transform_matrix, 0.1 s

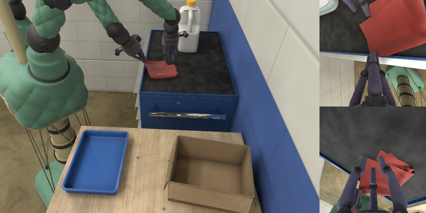R 596 -280 1007, 12 17 -98, 40 -91 -11, 33. L 479 -210 1007, 58 -8 -81, -33 -93 -14, 4. Camera -200 -1089 1677, 50 55 -67, 75 -67 0
right matrix: 0.910 0.396 0.124 0.596 0.374 -0.912 0.167 -0.280 0.179 -0.106 -0.978 1.007; gripper: 0.033
left matrix: 0.748 -0.329 0.576 0.479 -0.348 -0.934 -0.082 -0.210 0.565 -0.140 -0.813 1.007; gripper: 0.004

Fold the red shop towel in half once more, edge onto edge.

right matrix: 0.891 0.436 0.123 0.595 0.417 -0.896 0.156 -0.279 0.178 -0.088 -0.980 1.007; gripper: 0.030
left matrix: 0.748 -0.329 0.576 0.479 -0.349 -0.934 -0.081 -0.210 0.565 -0.140 -0.813 1.006; gripper: 0.000
